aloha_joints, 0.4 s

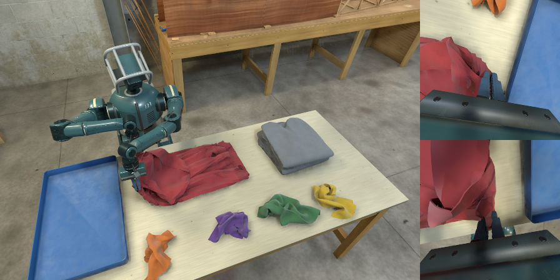R joints 117 26 -95 117 -65 87 89, 333 -53 933, 1 -2 -100, 0 -100 2, 8. L joints 103 -10 -86 45 -92 92 55, 571 -82 943, 22 -1 -98, 0 -100 1, 4. Torso joints 248. Base. Camera 1339 14 1938, -67 23 -70, 32 95 0
[1.793, -0.179, -1.501, 0.778, -1.611, 1.611, 0.955, 0.04, 2.044, 0.458, -1.651, 2.038, -1.143, 1.521, 1.548, 0.08, 0.248, 0.000, 0.000, 0.000]

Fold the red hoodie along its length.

[1.865, -0.048, -1.448, 0.881, -1.574, 1.659, 0.940, 0.06, 2.139, 0.309, -1.607, 1.887, -1.054, 1.604, 1.557, 0.04, 0.248, 0.000, 0.000, 0.000]
